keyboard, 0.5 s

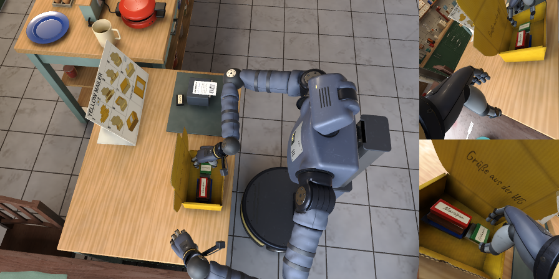R -52 1365 519, 0 100 0, -100 0 9, 56, tips 15 11 124, 24 82 125, 6 82 125, -10 41 64, -21 39 59. L -111 1302 171, 0 100 0, 58 0 -82, 80, tips 15 1 125, 21 -94 125, 4 -94 126, -13 -95 122, -27 -96 107. Base. Camera 2304, -2 90 43, 100 3 0

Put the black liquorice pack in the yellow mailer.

R> d61 r43 w54 i2 e13 l1 z5 thumb 0 -2 0 index 0 2 0 middle 0 3 0 ring 0 0 1
